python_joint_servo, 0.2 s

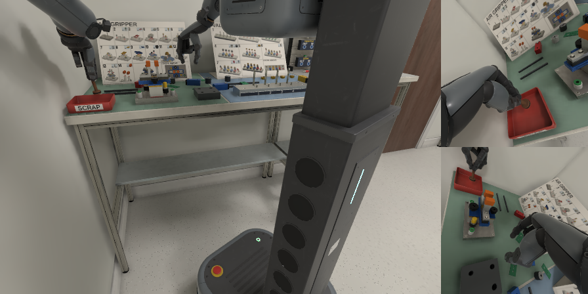R joints 91 61 -96 111 -117 43 -123, 509 -29 986, 0 0 -100, 88 48 1, 21, tips 17 21 124, 26 72 125, 6 44 75, -13 40 67. L joints 40 90 -66 119 43 -30 54, 568 306 955, 8 -2 -100, -97 24 -8, 0, tips 17 -39 124, 23 -47 124, 6 -57 125, -14 -43 56. Torso joints 710. Base. Camera -278 454 1104, 68 -55 -48, -63 -78 1
right.servo_j([1.592, 1.061, -1.668, 1.945, -2.039, 0.754, -2.148])
right.gripper.move(0.021)
right.move_thumb(0.017, 0.021, 0.124)
right.move_index(0.026, 0.072, 0.125)
right.move_middle(0.006, 0.044, 0.075)
right.move_ring(-0.013, 0.040, 0.067)
left.servo_j([0.700, 1.579, -1.158, 2.073, 0.745, -0.523, 0.937])
left.gripper.move(0.000)
left.move_thumb(0.017, -0.039, 0.124)
left.move_index(0.023, -0.047, 0.124)
left.move_middle(0.006, -0.057, 0.125)
left.move_ring(-0.014, -0.043, 0.056)
torso.move(0.710)
base.move(0.000, 0.000, 0.000)

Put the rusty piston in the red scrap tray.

right.move_ring(-0.013, 0.040, 0.066)
left.move_thumb(0.018, -0.053, 0.119)
left.move_index(0.023, -0.043, 0.122)
left.move_middle(0.006, -0.047, 0.120)
left.move_ring(-0.013, -0.043, 0.057)
